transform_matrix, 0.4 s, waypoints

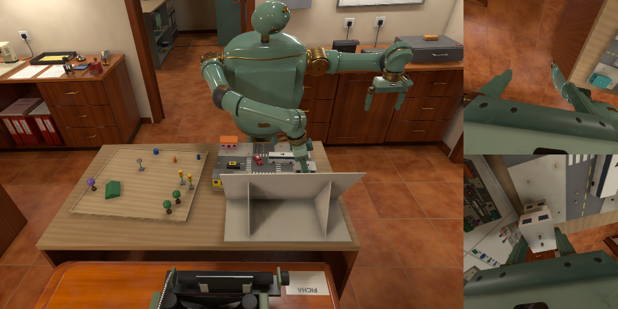R 548 125 114, 1 30 -95, -100 8 1, 51. L 340 459 242, 0 0 -100, 0 -100 0, 110. Base. Camera 1379 -107 812, -79 -4 -61, -2 100 -4
right matrix: -0.080 -0.997 0.014 0.548 -0.949 0.080 0.303 0.125 -0.304 0.011 -0.953 0.114; gripper: 0.051
left matrix: 1.000 0.000 -0.001 0.340 0.000 -1.000 0.000 0.459 -0.001 0.000 -1.000 0.242; gripper: 0.110
base: 0.000 0.000 0.000

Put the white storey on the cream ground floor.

right matrix: -0.068 -0.998 0.019 0.547 -0.949 0.070 0.308 0.132 -0.309 0.003 -0.951 0.101; gripper: 0.041
left matrix: 1.000 0.000 0.000 0.340 0.000 -1.000 0.000 0.458 0.000 0.000 -1.000 0.243
